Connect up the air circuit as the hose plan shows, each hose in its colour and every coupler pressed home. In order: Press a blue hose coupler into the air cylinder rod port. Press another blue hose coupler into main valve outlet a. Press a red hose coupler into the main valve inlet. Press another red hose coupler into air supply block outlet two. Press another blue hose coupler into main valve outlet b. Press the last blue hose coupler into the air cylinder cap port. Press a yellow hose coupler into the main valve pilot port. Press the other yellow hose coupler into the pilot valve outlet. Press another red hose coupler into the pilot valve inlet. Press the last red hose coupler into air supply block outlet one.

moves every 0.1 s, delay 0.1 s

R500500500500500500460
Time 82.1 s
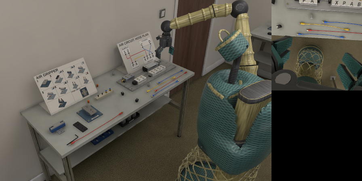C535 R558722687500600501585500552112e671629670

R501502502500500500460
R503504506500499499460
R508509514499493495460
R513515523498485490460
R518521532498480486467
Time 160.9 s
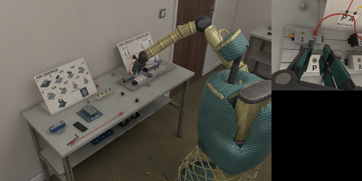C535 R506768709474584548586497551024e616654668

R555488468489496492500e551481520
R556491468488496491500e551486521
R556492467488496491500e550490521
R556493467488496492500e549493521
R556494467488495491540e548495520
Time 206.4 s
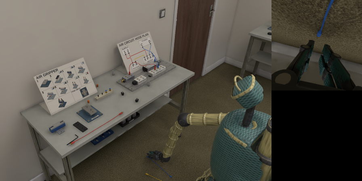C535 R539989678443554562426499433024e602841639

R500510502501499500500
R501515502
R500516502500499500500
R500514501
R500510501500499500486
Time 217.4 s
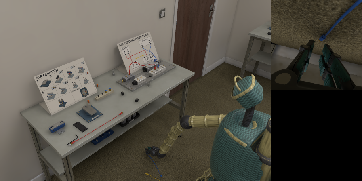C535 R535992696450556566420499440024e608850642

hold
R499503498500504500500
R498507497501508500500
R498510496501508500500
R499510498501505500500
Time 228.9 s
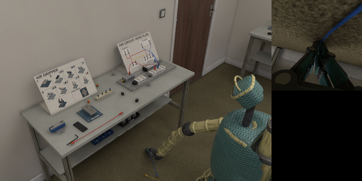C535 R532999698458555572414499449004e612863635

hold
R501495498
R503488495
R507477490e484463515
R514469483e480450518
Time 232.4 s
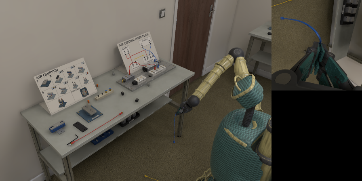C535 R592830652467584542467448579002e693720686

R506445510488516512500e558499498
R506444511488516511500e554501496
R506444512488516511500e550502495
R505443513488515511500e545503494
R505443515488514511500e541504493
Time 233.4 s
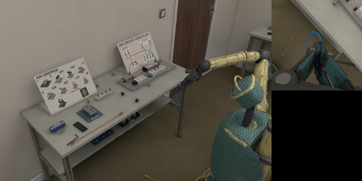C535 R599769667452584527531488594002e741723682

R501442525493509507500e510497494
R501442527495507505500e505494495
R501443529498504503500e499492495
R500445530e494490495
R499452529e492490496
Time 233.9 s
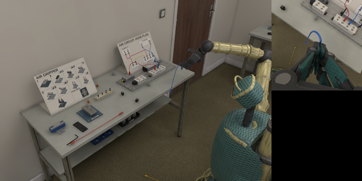C535 R600737682448582524543500590002e745721680

R499460525
R498473517
R499483510
R499492505
hold
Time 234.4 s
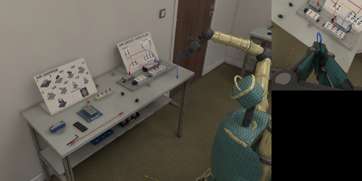C535 R599721692448581525543500590002e742717678

hold
hold
hold
hold
hold
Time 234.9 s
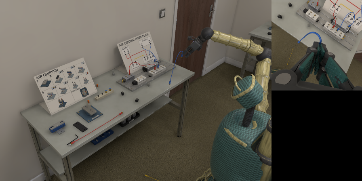C535 R599721692448581525543500590002e741716678

hold
hold
hold
hold
hold
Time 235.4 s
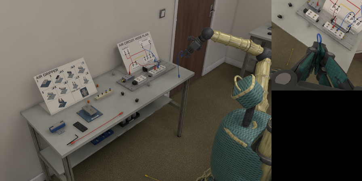C535 R599721692448581525543500590002e741716678

hold
hold
hold
hold
hold
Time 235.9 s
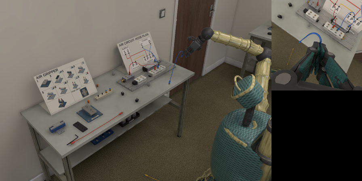C535 R599721692448581525543500590002e741716678

hold
hold
hold
hold
hold
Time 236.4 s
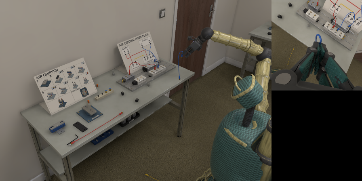C535 R599721692448581525543500590002e741716678

hold
hold
hold
hold
hold
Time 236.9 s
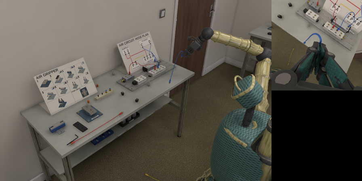C535 R599721692448581525543500590002e741716678

hold
hold
hold
hold
hold
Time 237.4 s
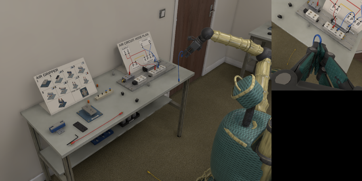C535 R599721692448581525543500590002e741716678

hold
hold
hold
hold
hold
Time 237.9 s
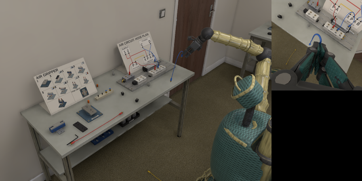C535 R599721692448581525543500590002e741716678

hold
hold
hold
hold
hold
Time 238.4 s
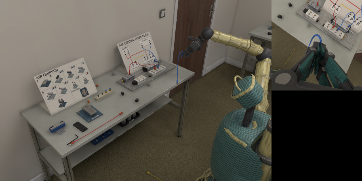C535 R599721692448581525543500590002e741716678

hold
hold
hold
hold
hold
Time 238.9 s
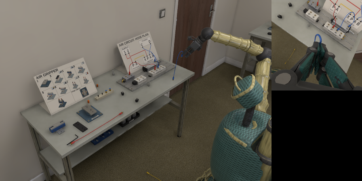C535 R599721692448581525543500590002e741716678

hold
hold
hold
hold
hold
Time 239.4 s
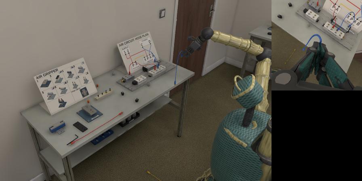C535 R599721692448581525543500590002e741716678

hold
hold
hold
hold
hold
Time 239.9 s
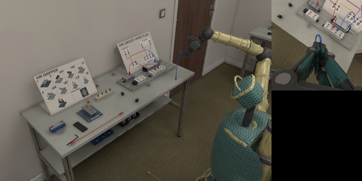C535 R599721692448581525543500590002e741716678

hold
hold
hold
hold
hold
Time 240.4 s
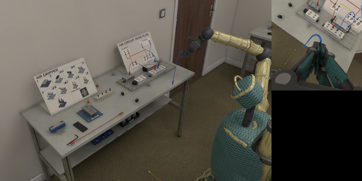C535 R599721692448581525543500590002e741716678

hold
hold
hold
hold
hold
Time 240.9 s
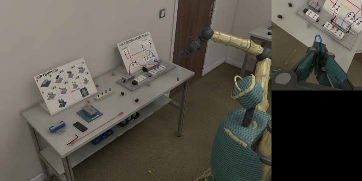C535 R599721692448581525543500590002e741716678

hold
hold
hold
hold
hold
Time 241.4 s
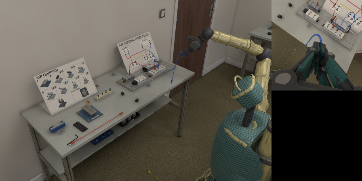C535 R599721692448581525543500590002e741716678

hold
hold
hold
hold
hold
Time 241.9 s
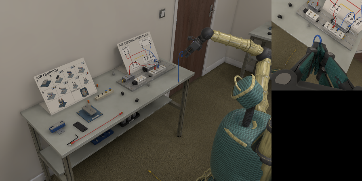C535 R599721692448581525543500590002e741716678

hold
hold
hold
hold
hold
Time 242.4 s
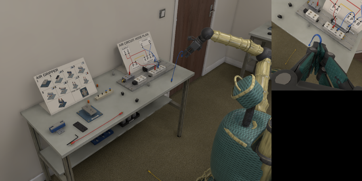C535 R599721692448581525543500590002e741716678

hold
hold
hold
hold
hold
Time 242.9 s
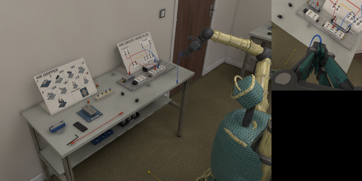C535 R599721692448581525543500590002e741716678

hold
hold
hold
hold
hold
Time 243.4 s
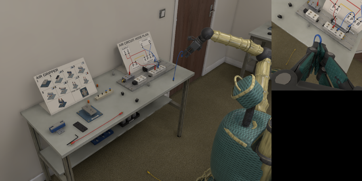C535 R599721692448581525543500590002e741716678

hold
hold
hold
hold
hold
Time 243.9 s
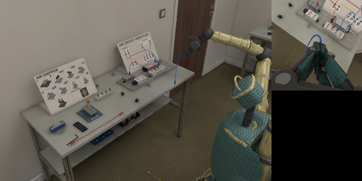C535 R599721692448581525543500590002e741716678

hold
hold
hold
hold
hold
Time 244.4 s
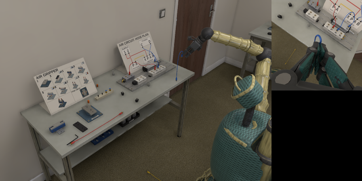C535 R599721692448581525543500590002e741716678

hold
hold
hold
hold
hold
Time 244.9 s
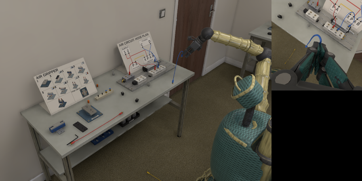C535 R599721692448581525543500590002e741716678

hold
hold
hold
hold
hold
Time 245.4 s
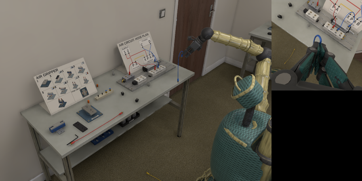C535 R599721692448581525543500590002e741716678

hold
R492503501500498500500
R482506504500496500500
R466512510500496500500e474500508
R455517516500496500500e463500511
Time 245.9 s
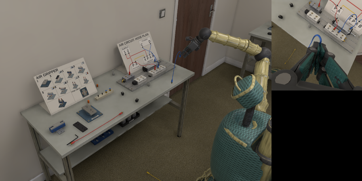C535 R594723694447582523540500592002e738716678

R453522528500497501500e461503512
R459523540e466508513
R469525549501498502500e472514514
R477527554e478517515
R485528556501498501500e483520515
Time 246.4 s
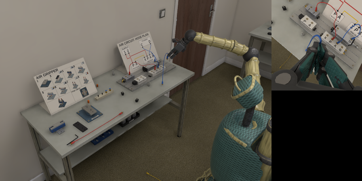C535 R573735713446582520535500594002e719719685

R490528557501498501500e485522515
R493531557501497501500
R496533556500497501500
R498535554500498501500
R499537552501498501500e489527514
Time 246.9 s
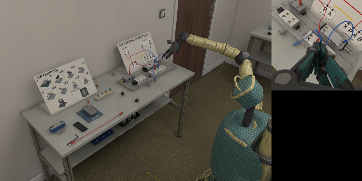C535 R568752743444581517530501595002e710731692

R500539547501498501500e491528513
R502540540501498501500e493525511
R502529525e497517507
R501515510
R500504501
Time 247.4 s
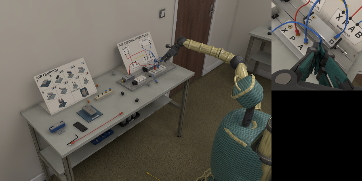C535 R567770764443580515527501596002e704743698

hold
R500500500
hold
hold
hold
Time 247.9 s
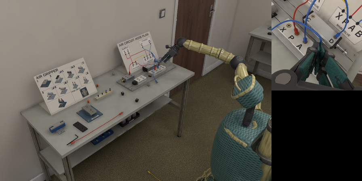C535 R567771764443580516527500596002e705744699

hold
hold
hold
hold
hold
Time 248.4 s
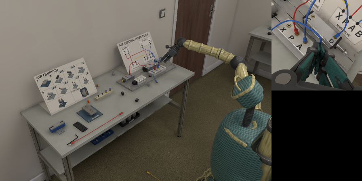C535 R567771764443580516527500596002e705744699

hold
hold
hold
hold
hold
